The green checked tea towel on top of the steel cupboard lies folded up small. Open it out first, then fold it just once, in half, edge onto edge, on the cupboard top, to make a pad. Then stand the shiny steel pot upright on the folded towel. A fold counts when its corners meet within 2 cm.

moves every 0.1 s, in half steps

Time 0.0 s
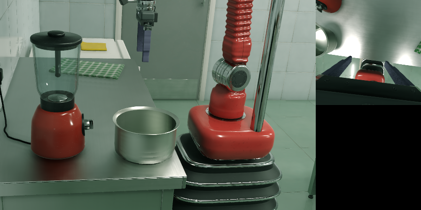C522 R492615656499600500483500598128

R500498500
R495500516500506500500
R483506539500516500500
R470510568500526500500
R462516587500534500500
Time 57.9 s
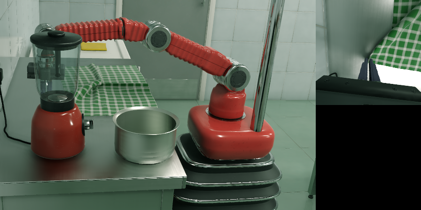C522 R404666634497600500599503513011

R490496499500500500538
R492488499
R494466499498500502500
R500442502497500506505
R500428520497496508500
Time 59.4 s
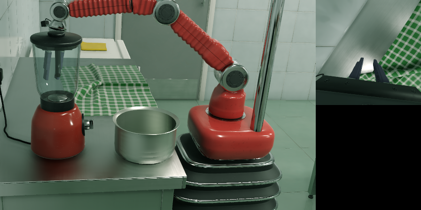C522 R400651682485599500573511567038

R494498612505460506500
R494496612506460504500
R494498612508460505500
R494498612508460505500
R494498612507460507500
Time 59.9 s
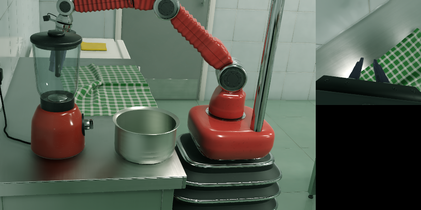C522 R398651710481598499546510588038

R492498612505460506500
R495498610505460506500
R495498610508460505500
R495496610507462507500
R494496612507462507500
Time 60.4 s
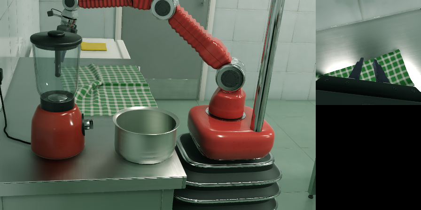C522 R397651738477597496513507599038

R494498612505460506500
R493498610506460504500
R495500610508460505500
R493502600507460507500
R492508590505462506500
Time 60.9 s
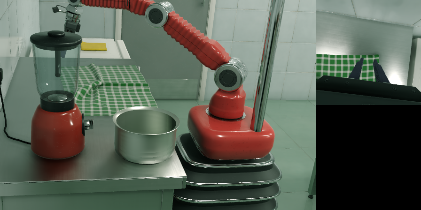C522 R395651762474596493481502598038

R488530565504474504500
R484548543504486502500
R483556517
R484552505
R490532497
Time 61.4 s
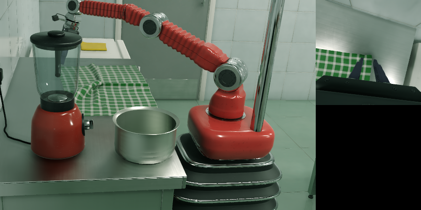C522 R392663772474596492468499595038

hold
hold
R500498500
R504500502498498500500
R508502505496496500500
